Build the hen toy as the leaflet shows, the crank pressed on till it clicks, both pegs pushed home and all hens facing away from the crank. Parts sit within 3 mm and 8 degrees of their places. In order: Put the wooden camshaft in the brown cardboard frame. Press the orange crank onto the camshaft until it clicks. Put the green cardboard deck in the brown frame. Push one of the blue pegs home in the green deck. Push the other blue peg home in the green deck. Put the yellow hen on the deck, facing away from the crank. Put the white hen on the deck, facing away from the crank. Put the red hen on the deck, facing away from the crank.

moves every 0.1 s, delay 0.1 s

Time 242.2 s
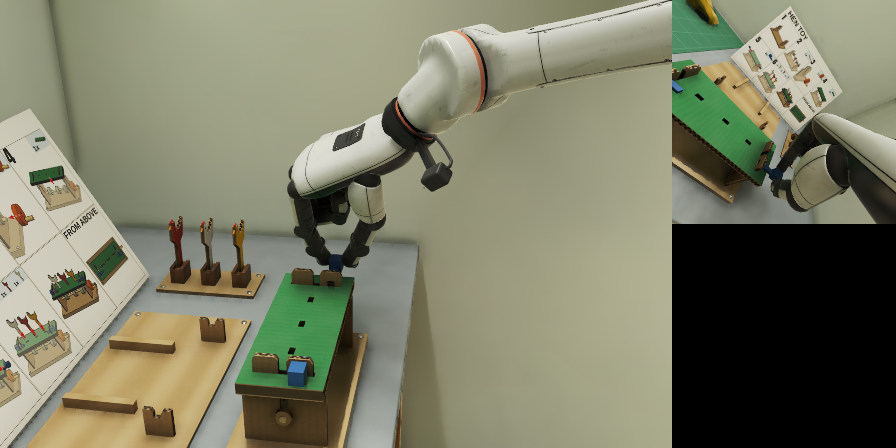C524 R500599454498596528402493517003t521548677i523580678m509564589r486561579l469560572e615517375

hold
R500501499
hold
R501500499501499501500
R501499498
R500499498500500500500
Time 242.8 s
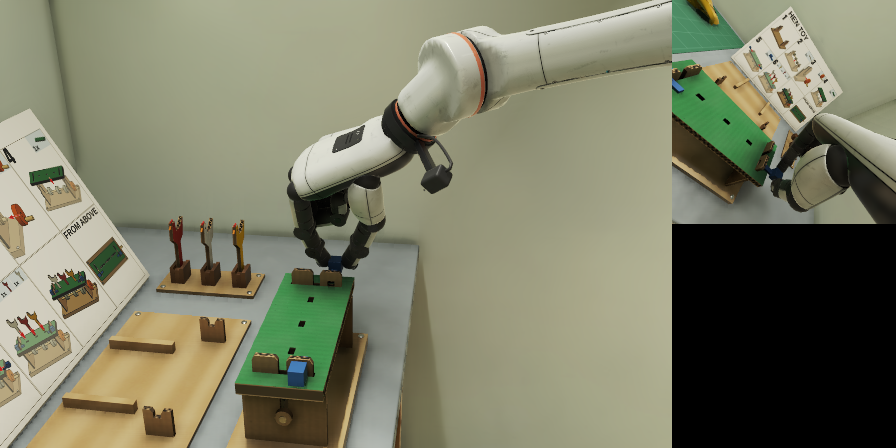C524 R500600454498596529402493517003t521548677i523580678m509564589r486561579l469560572e615517375

R500500497
R500500497
hold
R500500498
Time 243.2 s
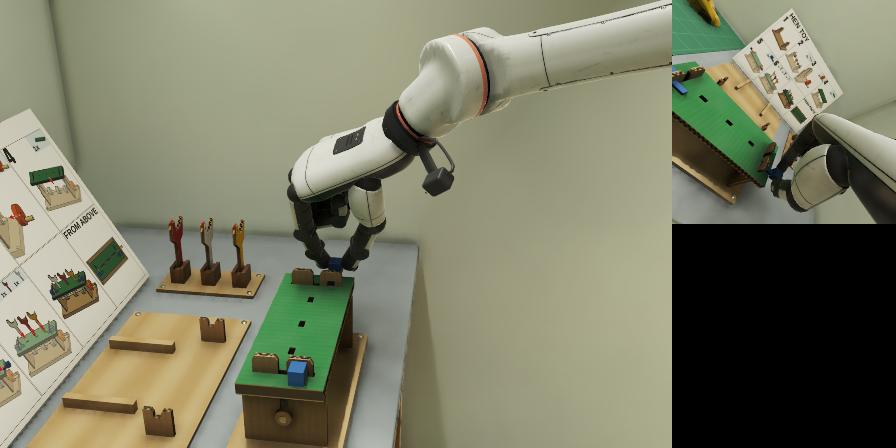C524 R500600453498596529402493517003t521548677i523580678m509564589r486561579l469560572e616517375

hold
R500499499
hold
hold
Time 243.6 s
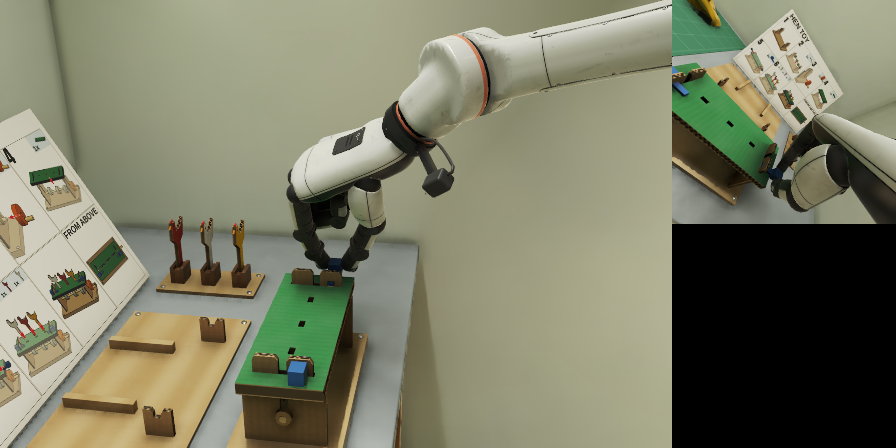C524 R500600452498596529402493517003t520548677i523580678m509564589r486561579l469560572e616517375

hold
R501500499
R500500498
R500499497t500509498i501490497
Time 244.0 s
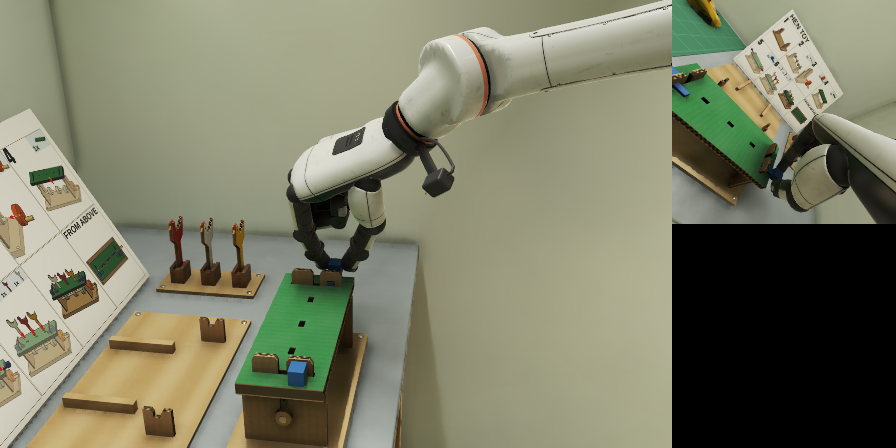C524 R500600452498596529402493517003t520548677i523580678m509564589r486561579l469560572e616517375

R500500497
R500500496
R500500496
R500499496
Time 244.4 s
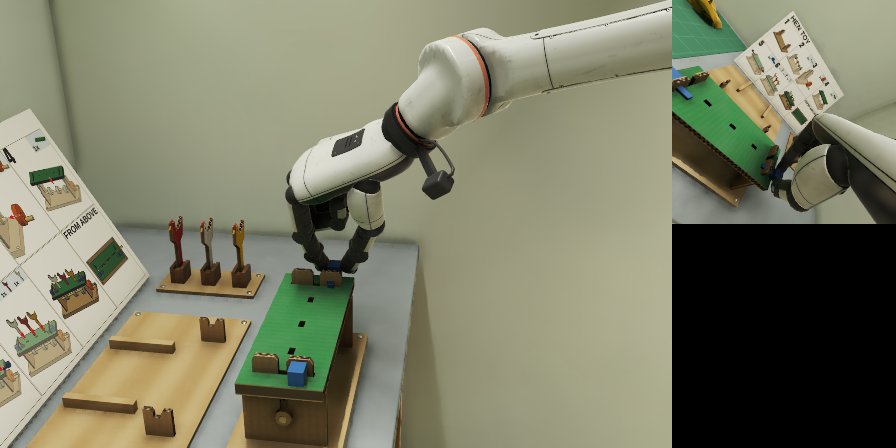C524 R499600450498596529402493517003t520548677i523580678m509564589r486561579l469560572e617517375

R500500496
R500500497
R500500497
R500499497
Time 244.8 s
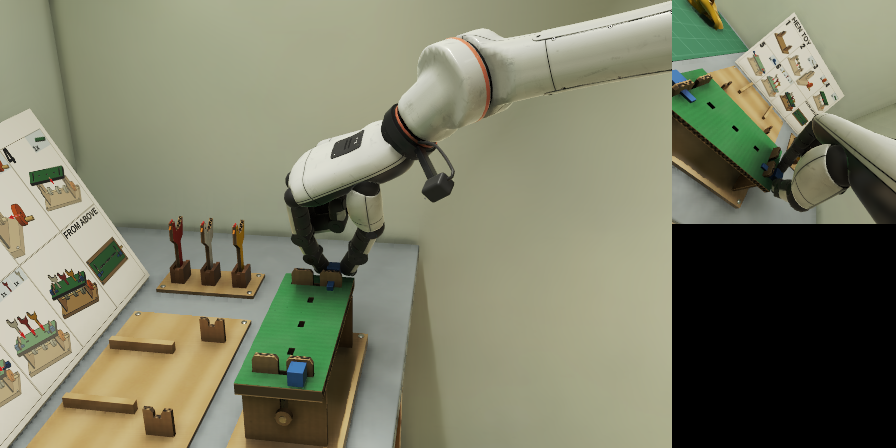C524 R499600449498596529402493517003t519548677i523580678m509564589r486561579l469560572e618517374

R500499496
R500500497
R500500498
R500499498
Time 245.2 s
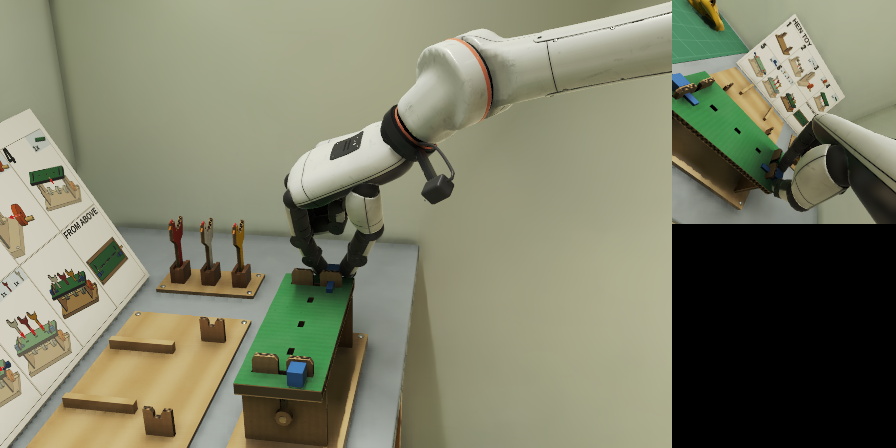C524 R499600447498596529402493517003t519548677i523580678m509564589r486561579l469560572e618517374

hold
hold
R500500499
R500500498
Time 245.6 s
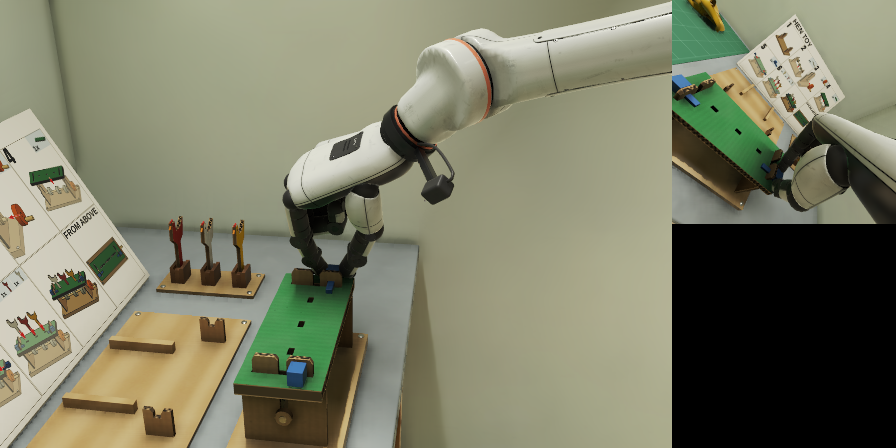C524 R499600447498596529402493517003t519548677i523580679m509564589r486561579l469560572e619517374

Rt502510497i502489496
Rt503512497i502487496
Rt503514496i502486495
Rt504516496i503484494
Rt504517495i503482493
Rt503514496i502486495
